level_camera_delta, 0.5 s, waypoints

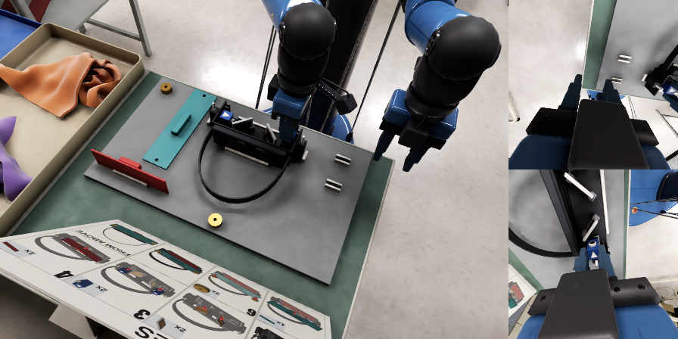R 83 544 413, 0 100 0, 41 0 91, 21. L 259 511 333, -2 100 -6, -91 1 41, 42. Base. Camera 632, 2 86 51, 100 -3 0

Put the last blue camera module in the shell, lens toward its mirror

R500512501500500500489 L500500500 B500500500
